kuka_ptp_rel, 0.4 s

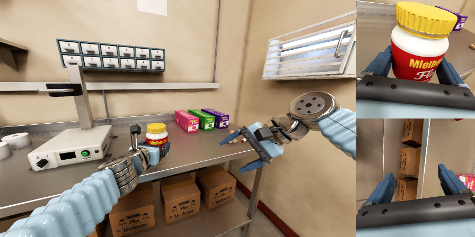R joints -1 -27 -6 91 6 83 57, 326 -318 981, 55 38 -74, 71 26 66, 87. L joints 65 -24 96 109 117 4 69, 501 -94 970, 84 -52 -17, -53 -85 0, 85. Torso joints 254. Camera 60 -32 1205, 91 -31 -27, -33 -94 0

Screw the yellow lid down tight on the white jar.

L: PTP_REL {A1 5.41, A2 -8.33, A3 -2.32, A4 3.01, A5 6.76, A6 11.15, A7 -1.53}
L: GRIP(74.8)
